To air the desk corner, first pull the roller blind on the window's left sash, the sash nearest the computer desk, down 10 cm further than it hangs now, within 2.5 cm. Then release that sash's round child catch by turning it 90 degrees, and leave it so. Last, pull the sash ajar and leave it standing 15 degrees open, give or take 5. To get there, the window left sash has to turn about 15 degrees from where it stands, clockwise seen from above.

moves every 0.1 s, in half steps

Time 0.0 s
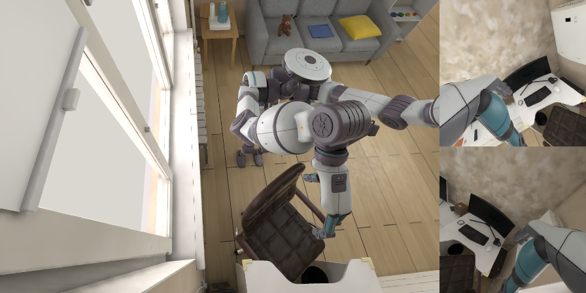C564 R566642274500600500509500400119t521487652i530630654m506630655e532679357 L672636289501600499491501600119t521514652i530370654m506370654e693674374

hold
R498496504496498504500t500503501i500497501m500496500
R494490508492496508500t500507501i500493501m500493500
R490482516486492516500t500510501i500490501m500490500
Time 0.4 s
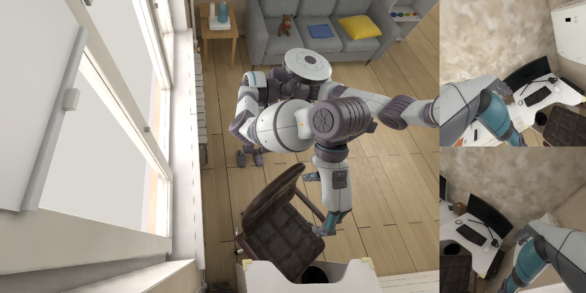C564 R565641275497600497510498401116t521490653i530626655m506626654e530679357 L672636288501600499491501600119t521514652i530370654m506370654e693674374

R484472524478488522500t500511500i500490500m500490500
R477464532470486525500t500510500i500491500m500489500
R471460535465484529500t500510500i500490500m500489500
R467458537461484531500t500510500i500490500m500489500
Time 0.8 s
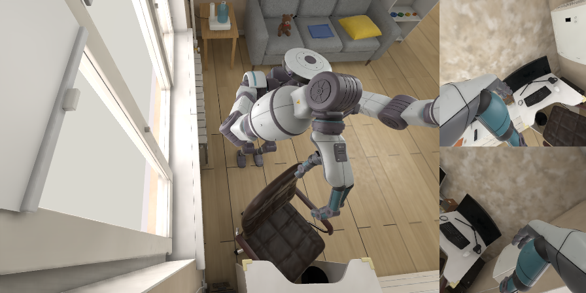C564 R559632281477593471525476406085t522505653i530611655m506611654e521682357 L672636289501600499491501600119t521514652i530370654m506370654e693674374

R465458537459482529500t500511500i500490500m500489500
R461458535459482527500t500511500i500490500m500489500
R457456535458484523500t500510500i500489500m500489500
R453456537456484521500t500510500i500489500m500489500
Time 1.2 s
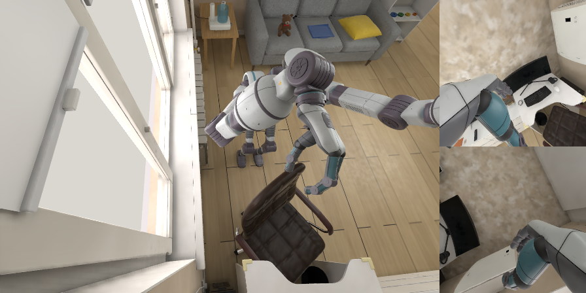C564 R550621287466572439543454422059t522518653i530597655m506597655e505688359 L672636289501600499491501600119t521514652i530370654m506370654e693674374

R449454537454484519500t500509500i500489500m500489500e418540523
R443454537452486515500t500509500i500494500m500495500e416544526
R437452537452486513500t500502500i500495500m500496500
R433450535450488509500t500503500
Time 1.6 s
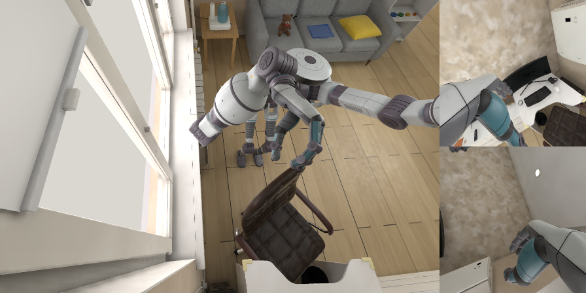C564 R540611294466545417555438444042t522526653i530589655m506589655e488698365 L672635289501600499491501600119t521514652i530370654m506370654e693674374

R427450533448490503500t500501500i500497500m500499500
R419448531448494499500t500508498i500494498m500497499
R411444528446498495500t500502500i500500499m500499500
R408442524448504489500i500502500
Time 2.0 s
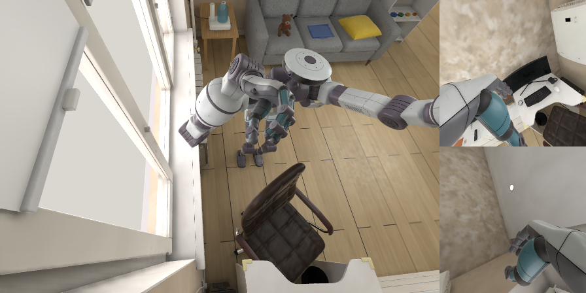C564 R521596302469505405556420477035t521530653i530585654m506586654e474712370 L672636289501600499491501600119t521514652i530370654m506370654e693674374

R404444520450510481500
R406446516454518477500
R410450510458526475500
R416454504464534473500e535522465
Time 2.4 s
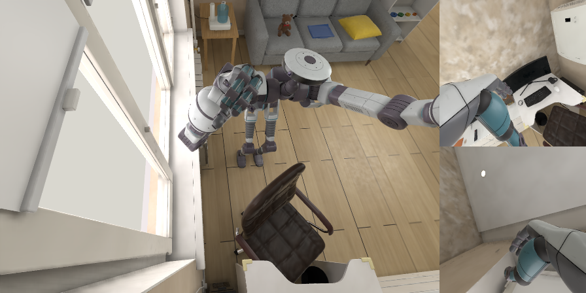C564 R500583306455482413540408498038t521529653i530587654m506587654e472721369 L671635289501600499491501600119t521514652i530370654m506370654e693674374

R418458499470540473500
R422462495477544472500
R428468491481546472500
R432470491484550476500
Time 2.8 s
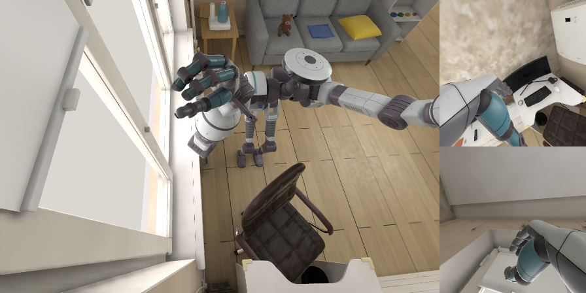C564 R482575306427482434522402503038t521529653i530587654m506587654e484720360 L672636289501600499491501600119t521514652i530370654m506370654e693674374

R434472489488552478500e556462473
R436474485492552478500
R438478485494552478500
R446482483498550482500
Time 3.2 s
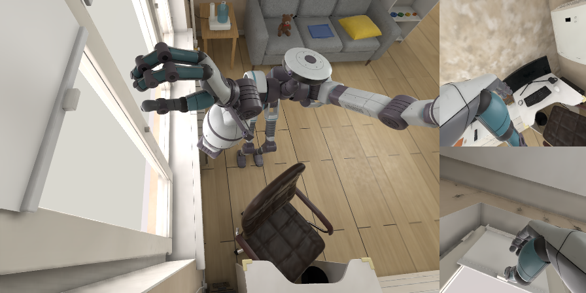C564 R467570305406492466507400503038t521529653i530587654m506587654e495711355 L672636289501600499491501600119t521514652i530370654m506370654e693674374

R454484483502546486500
R462488487502536490500
R472492491502526492500
R484496494502516494500
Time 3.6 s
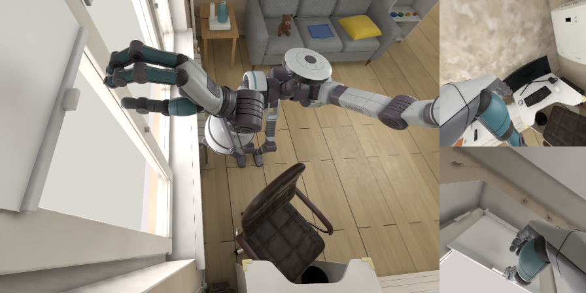C564 R460568304400500490500400500038t521529653i530587654m506587654e502700356 L672636288501600499491501600119t521514652i530370654m506370654e693674374

hold
R500500498
hold
hold
hold
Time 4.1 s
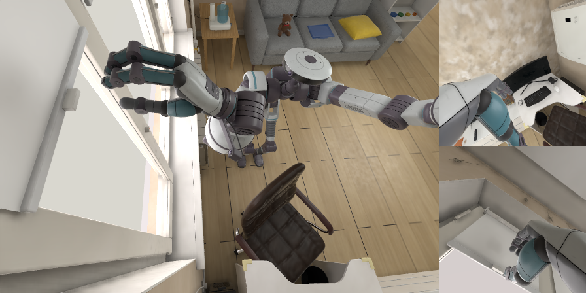C564 R460568304400500491500400500038t521529653i530587654m506587654e503699356 L672636289501600499491501600119t521514652i530370654m506370654e693674374

R482506494t500502500i500498500m500498500
R466510487t500505500i500496500m500495500
R450512485t500505500i500495500m500495500
R446510485t500505500i500495500m500495500
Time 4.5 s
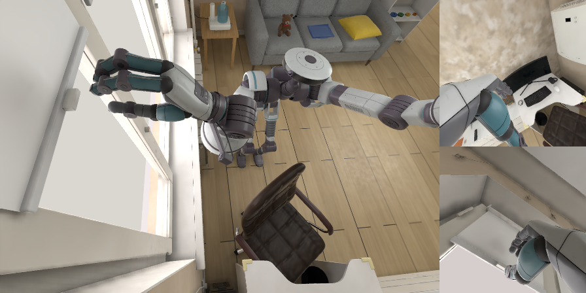C564 R454570302400500491500400500030t522533653i530583654m506583655e501700356 L672636289501600499491501600119t521514652i530370654m506370654e693674374

R450506489t500504500i500495500m500495500
R460502495t500504500i500495500m500495500e480496514
R472500497t500504500i500495500m500495500
R480500500t500504500i500495500m500495500
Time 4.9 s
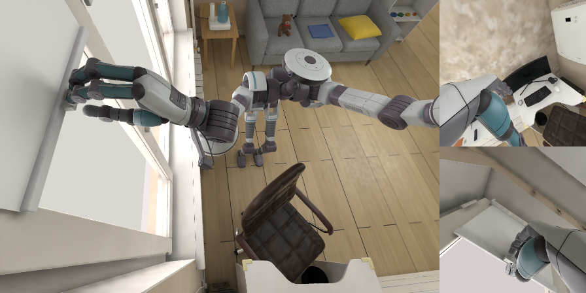C564 R445571300400500492500400500020t522537653i530578655m506577655e497699359 L672636288501600499491501600119t521514652i530370654m506370654e693674374

R488498500t500504500i500495500m500495500
Rt499505500i500495500m500500499
R496502498t499505500i501500500m500501500
Rt500505500i500501500
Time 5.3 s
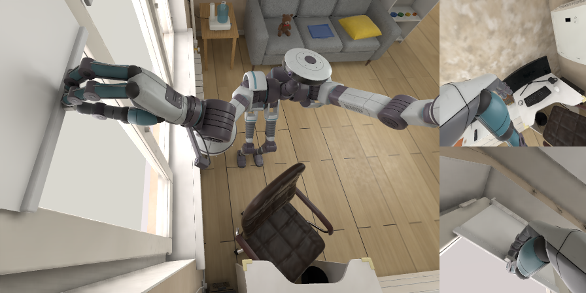C564 R443570300400500491500400500011t521543653i530574655m506575654e496699359 L672636289501600499491501600119t521514652i530370654m506370654e693674374

Rt500505500
Rt500505500
Rt500505500
Rt501505498i500494498m500497499
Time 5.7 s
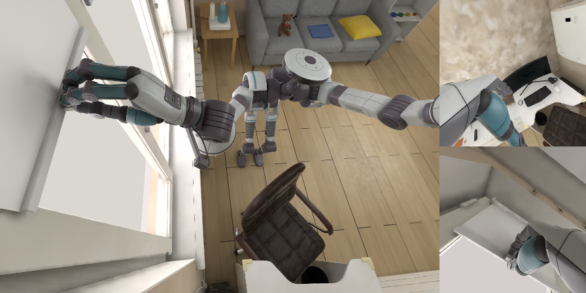C564 R443571300400500491500400500007t521548654i530575655m506576655e496699359 L672636289501600499491501600119t521514652i530370654m506370654e693674374

R500502500t502516494i500487496m500493497
R500510500t503526489i500480493m500490496
R500522498t503528488i499479492m501489495
R500540498
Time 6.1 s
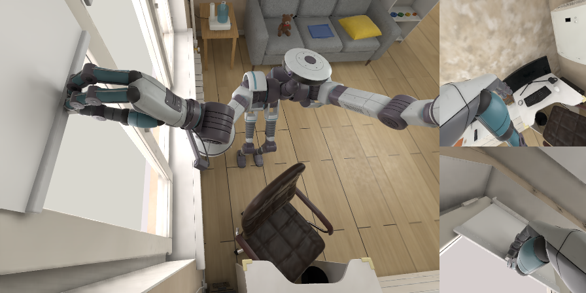C564 R443574300400500491500400500004t522549653i530574655m506574654e495701359 L672636289501600499491501600119t521514652i530370654m506370654e693674374

R500556498
R500566498
R500568498
R500564496
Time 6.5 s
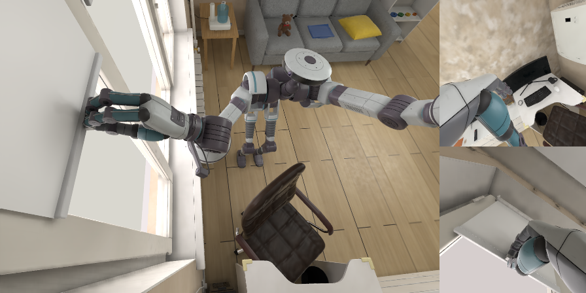C564 R443587300400499491501400500004t521550653i529574655m506574654e489715358 L672636289501600499491501600119t521514652i530370654m506370654e693674374

R500556496
R500542496
R500530496t503521492i500484495m500492497e488520504
R500518496t501507498i500495499m500497499
